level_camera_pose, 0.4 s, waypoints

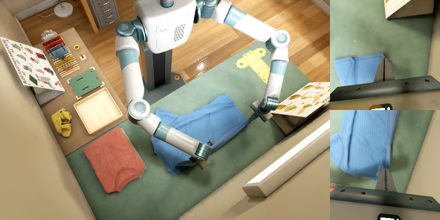R 174 1260 180, 0 100 1, 59 1 -81, 3. L 578 1369 462, -1 100 0, 59 0 -81, 2. Base. Camera 1452, 1 94 35, 100 -1 0
R543815295500600501559501419003 L645842365499600500559500419002 B500500500

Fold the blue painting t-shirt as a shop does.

R546815292500600500559500419000 L646842364500600500559500419000
